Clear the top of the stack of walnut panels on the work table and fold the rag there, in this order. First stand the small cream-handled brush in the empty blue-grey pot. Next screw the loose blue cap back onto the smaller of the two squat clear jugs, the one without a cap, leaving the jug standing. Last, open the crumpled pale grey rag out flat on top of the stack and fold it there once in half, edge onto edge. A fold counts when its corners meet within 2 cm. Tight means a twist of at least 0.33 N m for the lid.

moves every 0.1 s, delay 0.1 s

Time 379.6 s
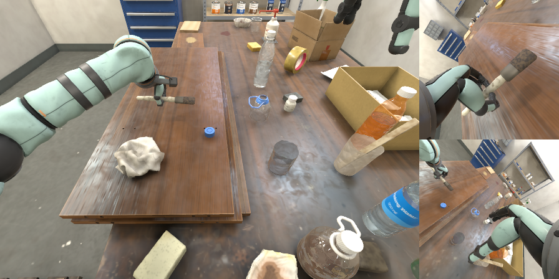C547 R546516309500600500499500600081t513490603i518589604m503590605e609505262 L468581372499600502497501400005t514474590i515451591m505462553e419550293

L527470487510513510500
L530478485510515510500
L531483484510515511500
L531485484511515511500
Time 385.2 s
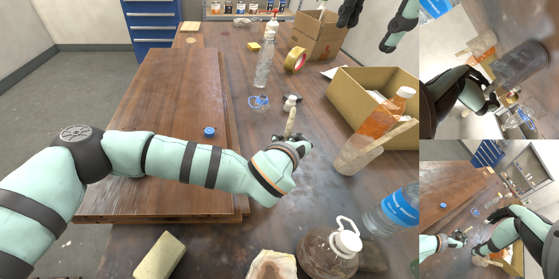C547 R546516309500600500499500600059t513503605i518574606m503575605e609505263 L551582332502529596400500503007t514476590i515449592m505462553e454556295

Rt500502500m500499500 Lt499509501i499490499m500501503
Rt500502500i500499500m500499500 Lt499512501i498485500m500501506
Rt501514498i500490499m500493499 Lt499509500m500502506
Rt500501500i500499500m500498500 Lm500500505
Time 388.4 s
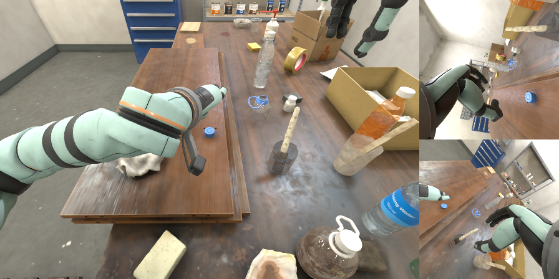C547 R542522313500600500499500600046t513510604i518569605m503569605e607507267 L497562335493582557437541434027t513488590i513433591m505464562e416562291

R473533522 L464497524486484483500
R473534522 L465497524485484482500
R473535522 L465497524485484482500
R473535522 L464497524486484483500
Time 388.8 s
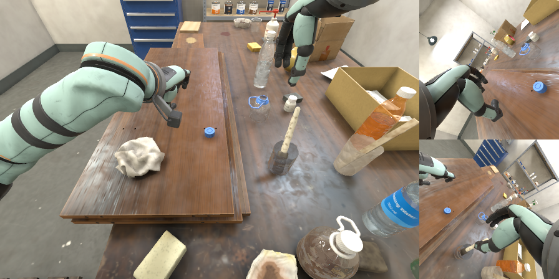C547 R530538324500600499499501600046t513510604i518569605m503569605e599513278 L482562346506593536467536412027t513488590i513433591m505464562e409562287

R473534522 L464497524486484483500
R473535522 L465497524486484483500
R473535522 L465498523486484483500
R474534522e474529521 L464498523486484483500
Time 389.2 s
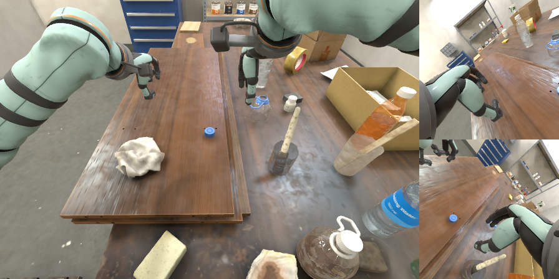C547 R518554334500600499499501600046t513510604i518569605m503569605e589522287 L467561356525595517498518402027t513488590i513433591m505464562e405561285

R474534522 L467498521488486484500
R474535522 L474498517490488487500
R476531520 L484498510493492492500
R481525516 L494498503
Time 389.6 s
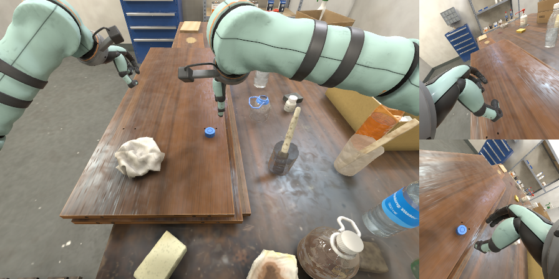C547 R507569344500600499499501600046t513510604i518569605m503569605e577533294 L456561364542591507518500402027t513488590i513433591m505464562e404559284

R488516510
R496506504
hold
hold
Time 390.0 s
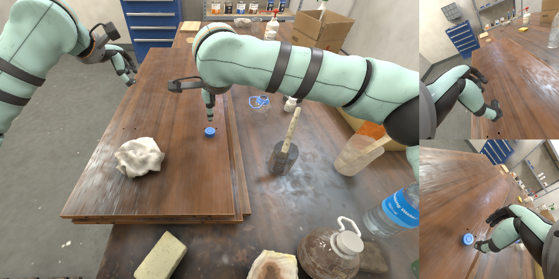C547 R504574348500600500499500600046t513510604i518569605m503569605e573536296 L455561364542591507518500402027t513488590i513433591m505464562e404559284

hold
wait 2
R501497498 L502498499
L503498499
R501497498
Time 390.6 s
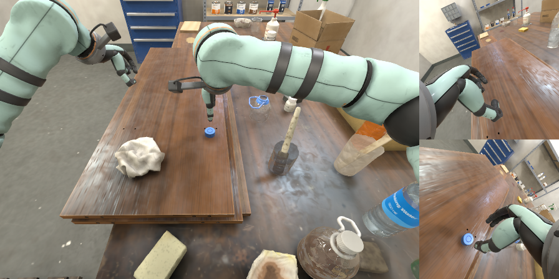C547 R504574348500600500499500600046t513510604i518569605m503569605e574536296 L456561364541591508518500402027t513488590i513433591m505464562e404559285

hold
hold
hold
Re498490499
Re499477496
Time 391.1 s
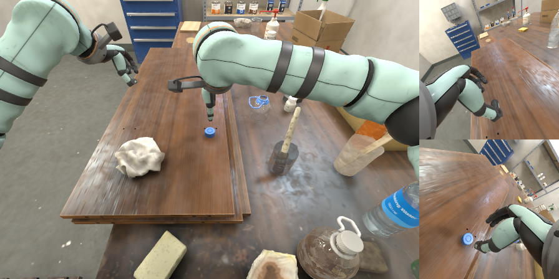C547 R504574347500600500499500600046t513510604i518569605m503569605e574534295 L456561364541591507518500402027t513488590i513433591m505464562e404559285

Re496473495
Re494473494
Re491472493
Re494480494
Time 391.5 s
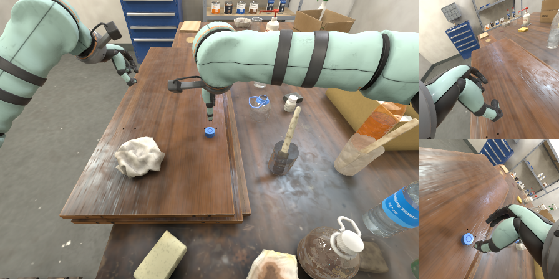C547 R504574347500600500499500600046t513510604i518569605m503569605e572520292 L456561364541591508518500402027t513488590i513433591m505464562e404558284

hold
hold
hold
hold
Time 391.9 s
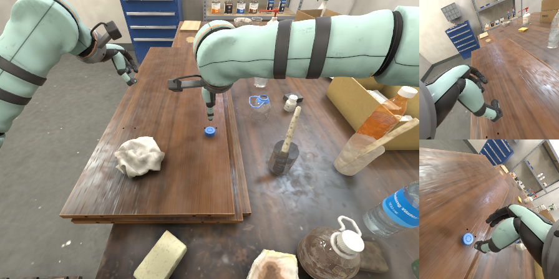C547 R504573347500600500499500600046t513510604i518569605m503569605e571518291 L456561364541591507518500402027t513488590i513433591m505464562e404558284

hold
Lt500501502i500499503m500500502
Lt502505508i500493509m499499513
R501499499 Lt501512512i502485512m498486531
Lt499518511i503481510m498460540
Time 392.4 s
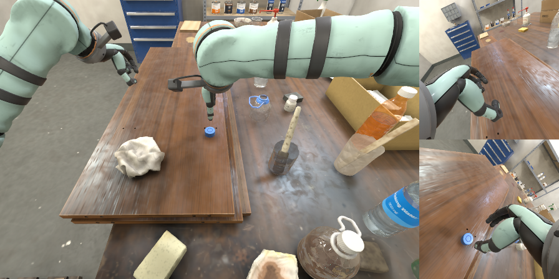C547 R504573347500600500499500600046t513510604i518569605m503569605e571518291 L456561364541591508518500402032t514491595i513429598m505464570e404558284

Lt499517506i504488505m499450530
Lt500510501i504496501m500464513
Lt500505500i502498500m500480501
Lm500491499
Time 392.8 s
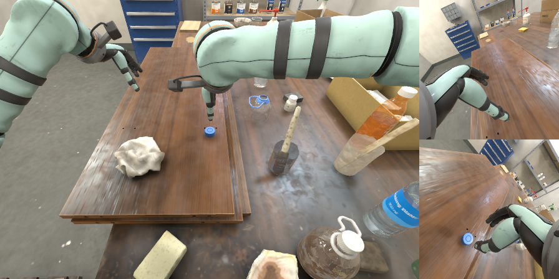C547 R504573347500600500499500600046t513510604i518569605m503569605e571518291 L456561364541591508518500402081t513509604i517414605m503417606e404558284

hold
Le496489498
Le489476495
Le488471494
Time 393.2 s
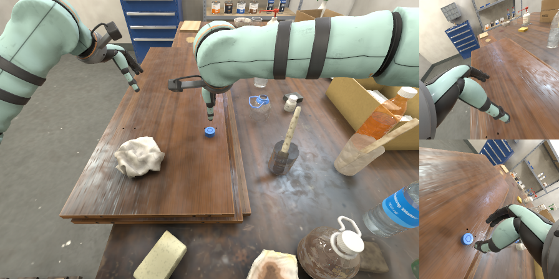C547 R504573347500600500499500600046t513510604i518569605m503569605e571518291 L456561364541591507518500402081t513510603i517413605m503411605e401553283

Le491472495
Le494471495
Le496472495
Le499473496
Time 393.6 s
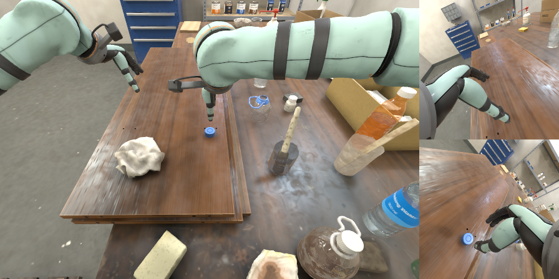C547 R504573347500600500499500600046t513510604i518569605m503569605e571518291 L456561364541591508518500402081t513510603i517413605m503410605e397540280

Le501473496
Le502480497
hold
hold
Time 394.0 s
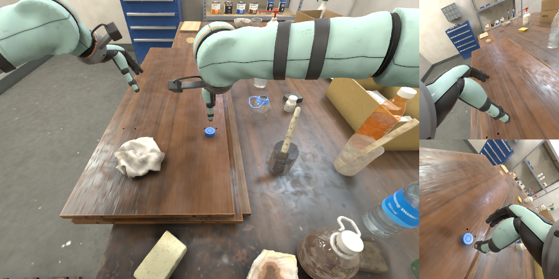C547 R504573348500600500499500600046t513510604i518569605m503569605e571518291 L456561365541591508518500402081t513510603i517413605m503410605e397531278

hold
R501502499 L501502499e502510505
R501510500499500500500e502523508 L501510500499500500500e501526509
R501518501e505537514 L501518501e499540512
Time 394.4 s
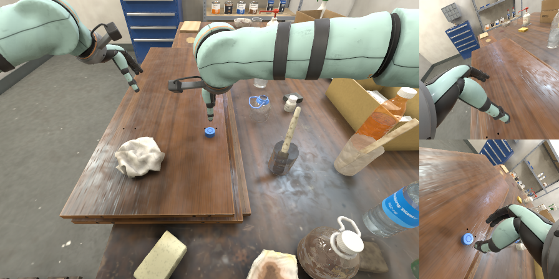C547 R504574347500600500499500600046t513510604i518569605m503569605e572521292 L456561364541591507518500402081t513510603i517413605m503410605e397535279

R501518501e505538514 L501519501e498542512
R500511499e505531511 L501511499e498534509
R500498496502500500500e503517506 L500498496501500500500e500520505
R501493495e500507502 L501492494e502509503
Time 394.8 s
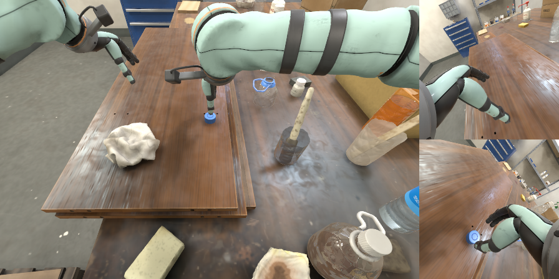C550 R504570340500600499499501600046t513510604i518569605m503569605e575522289 L456558357542591507518499402081t513510603i517413605m503410605e395538275

L501494495501500500500
hold
hold
R500507501
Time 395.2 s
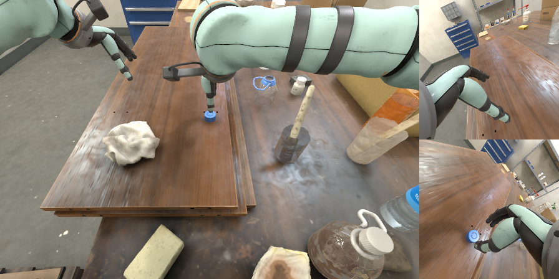C550 R504569341500600500499500600046t513510604i518569605m503569605e575523290 L456557358542591508518500402081t513510603i517413605m503410605e395539276

R500512500
R501515500
R501517500499500501500 L501498498
R500516499
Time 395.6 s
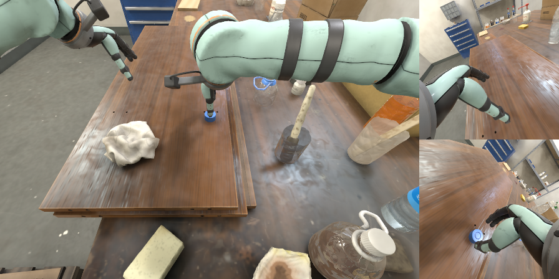C550 R504575341500600500499500600046t513510604i518569605m503569605e575526291 L456557358542591508518500402081t513510603i517413605m503410605e395539276

R501513499500500500500
R501510499
R500507499
R500503498
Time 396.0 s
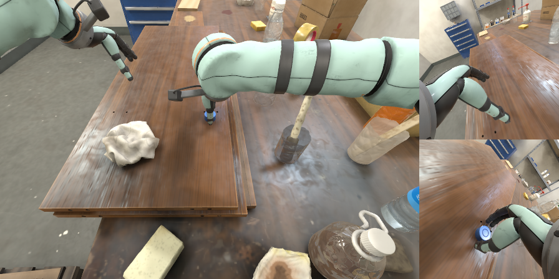C550 R504581341500600499499501600046t513510604i518569605m503569605e574529292 L456557358542591508518500402081t513510603i517413605m503410605e395539276

hold
R501500499
Rm500500501
hold
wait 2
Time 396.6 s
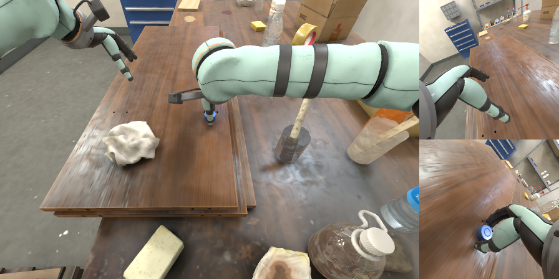C550 R504582341500600500499500600046t513510604i518569605m504568605e574529292 L456557358542591508518500402081t513510603i517413605m503410605e395539276

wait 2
Rt500504500i500496500m500496500
Rt500510500i500490500m500491500
Rt500512500i500488500m500488500
Rt500511500i500488500m500488500
Rt500508500m500495500
Rt500503499i500499499m500500499
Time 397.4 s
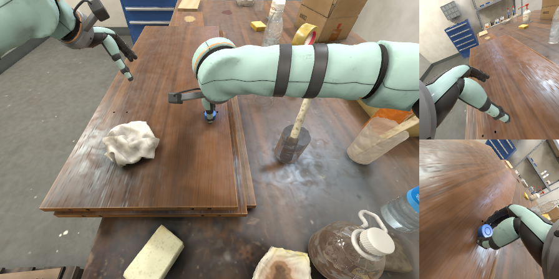C550 R504581341500600500499500600025t513520605i518558606m503557605e574529292 L456557358542591508518500402081t513510603i517413605m503410605e395539276

Rt500507498i500497499m500500499
Rt501508498m500499499
Rt501509498i500494499m500496499
hold
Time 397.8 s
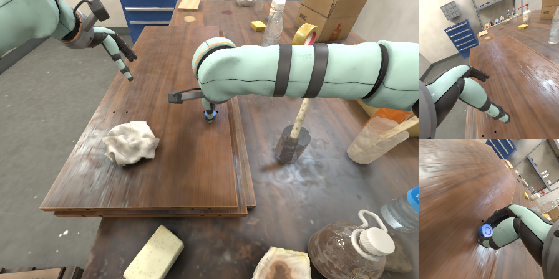C550 R504582341500600500499500600024t513521604i518558605m503558605e574529292 L456557358542591508518500402081t513510603i517413605m503410605e395539276

hold
hold
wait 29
R501494499
R501486499
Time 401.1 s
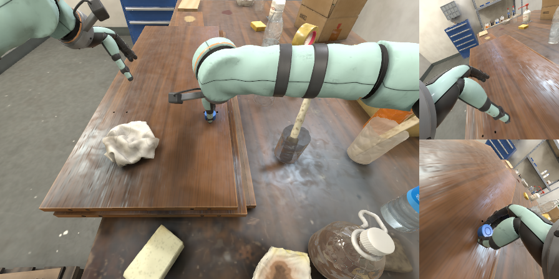C550 R504581341500600499499501600024t513521604i518557605m503557605e575529292 L456557358542591508518500402081t513510603i517413605m503410605e395539276

R500473499500498500500
R501464499500496500500
R501456499500494500500
R501450499500491500500
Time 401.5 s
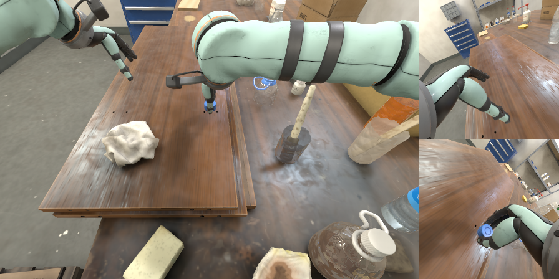C550 R504569341500600499495501600024t513521604i518557605m503557605e575522290 L456557357542591508518500402081t513510603i517413605m503410605e395539276

R502449498500486500500
R504450498500482500500 L503499499
R506456498500479500500 L514501501501500496500
R507463497500476501500 L526504504502499491500
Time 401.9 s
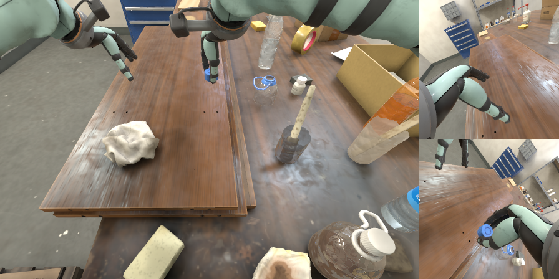C550 R504547341500600499472501596024t513521604i518557605m503557605e579517287 L457557358543590508518500402081t513510603i517413605m503410605e396540277

R508469497500475501500 L538507506503499486500
R508471497500476500500 L546508507504499483500
R508471497500476500500 L549508507504498482500
R508471496500476500500 L549509507504498483500
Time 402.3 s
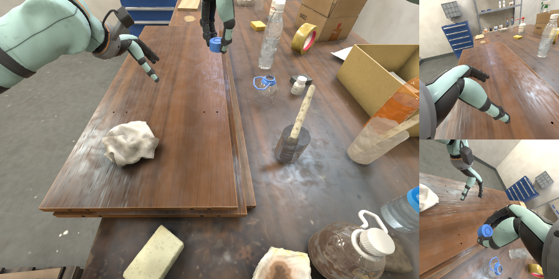C550 R507533340500600499438501579024t513521604i518557605m503557605e581517287 L475561361561578512520500402081t513510603i517413605m503410605e403547282

R507471496500476500500 L547509506504499485500
R507472497500476501500 L544509506503499487500
R506476497500480500500 L542510506503498490500
R504482497501485500500 L540511505502498492500
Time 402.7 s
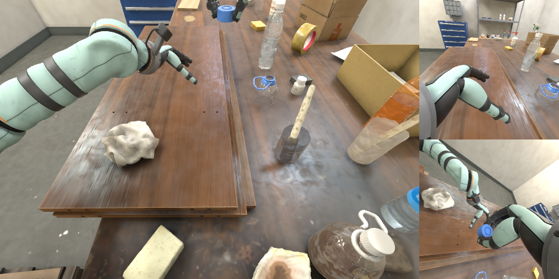C550 R511521339499600499414500551024t513521604i518557605m503557605e576515287 L496565364576563517522500402081t513510603i517413605m503410605e414557287

R502490497501492500500 L538510504502498494500
R501496498500498500500 L537509504502497496500
L537509504502497496500e533509507
L537510504501498496500
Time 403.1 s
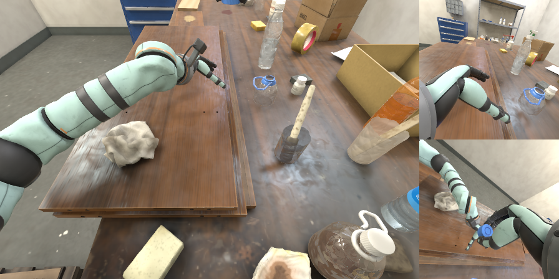C550 R511518339499600499409500542024t513521604i518557605m503557605e575514287 L513570367580556520525500403081t513510603i517413605m503410605e428562290

Rt501509498i499494498 L537510504501498497500
L536510503502498497500
L530508503502498497500
L522506502501498498500
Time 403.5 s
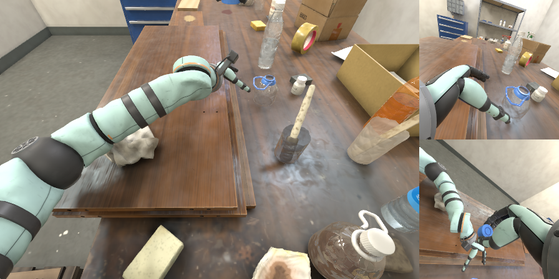C550 R511518338500600499409500542023t513521604i518557605m503557605e575514287 L529575369582552523527500404081t513510603i517413605m503410605e443565291

L512502500
Rt501508498i499495499m501498500 L503499499
Rt501506499i500496500
hold
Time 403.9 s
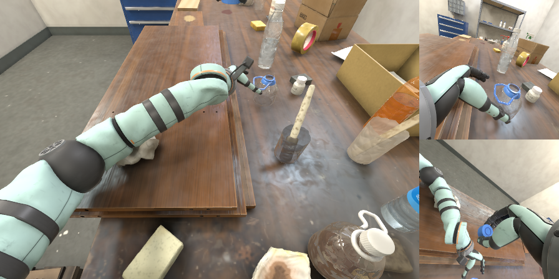C550 R511518338500600499409500542024t513521604i517557605m504557605e575514287 L534576370583551524528500404081t513510603i517413605m503410605e446566291

L499498499500500499500
Rt500506499
hold
hold
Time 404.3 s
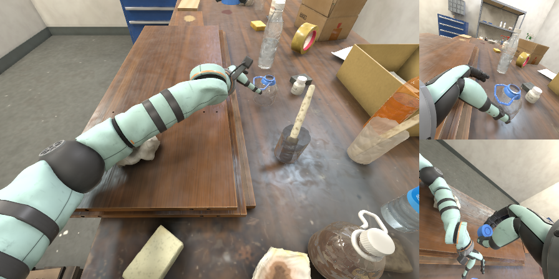C550 R511518339500600499409500542024t513520604i518557606m504557605e575514287 L534576370583550524528500404081t513510603i517413605m503410605e446566291

hold
L503501499
L508505501
L512507502
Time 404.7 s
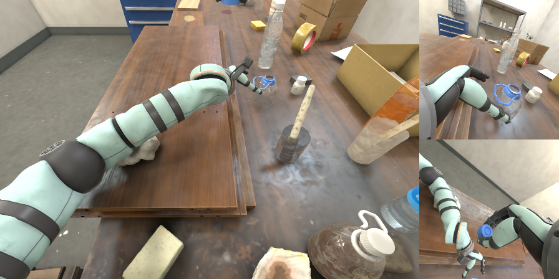C550 R511518339500600499409500542024t513520604i518557606m504557605e575514287 L535577370583550524528500404081t513510603i517413605m503410605e448566291

L514509503
L515510503
L514510503
L514510502
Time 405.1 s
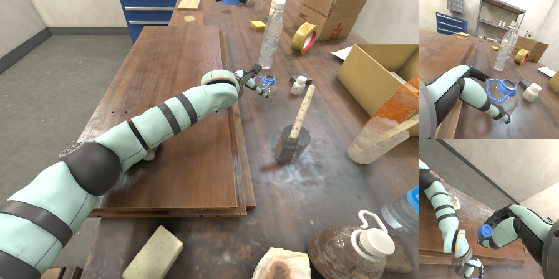C550 R511518339500600499409500542024t513520604i518557606m504557605e575514287 L541582372583550524528500404081t513510603i517413605m503410605e457566290

L514509502
L511508502
L508505501
L504501499
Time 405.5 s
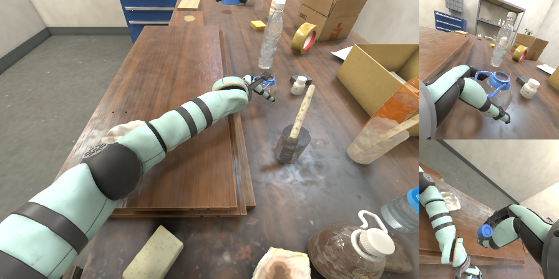C550 R511518338500600499409500542024t513520604i518557606m504557605e575514287 L547586374583550524528500404081t513510603i517413605m503410605e466565288

L500499498
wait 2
L499498497
hold
L498498496
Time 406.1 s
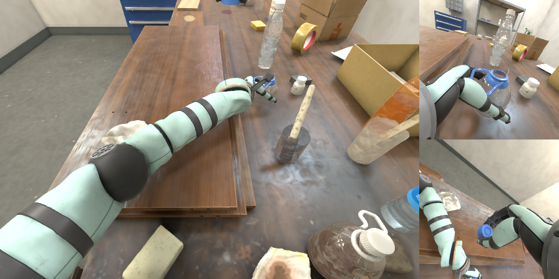C550 R511518339499600499409500542024t513520604i518557606m504557605e575514287 L548587374583550524528500404081t513510603i517413605m503410605e467565288

L497498495
hold
hold
Lt500497501i500501500m500501500
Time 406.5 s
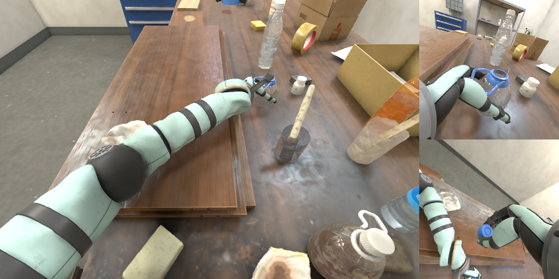C550 R511518339499600499409500542024t513520604i518557606m504557605e575514287 L548587374583550524528500404081t513510603i517413605m503410605e465565288

Lt500490501i500506500m500506500
Lt500488501i500511500m500512500
Lt500488500m500512500
Lt500490500i500510500m500512500
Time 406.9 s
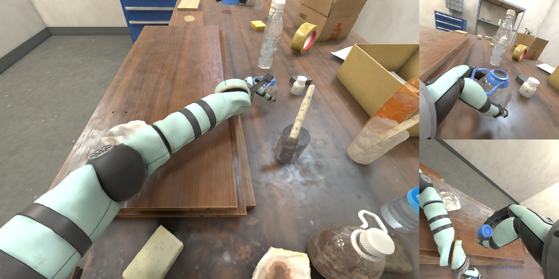C550 R511518339499600499409500542024t513520604i518557606m504557605e575514287 L548587374583550524528500404066t513500605i517422605m503420605e465565288

Rt502506499 Lt500494501i500503501m500501500
Lt501479500i500512501m500504500
Lt502465497i500520500m500508500
Lt502463495i500523499m500510499
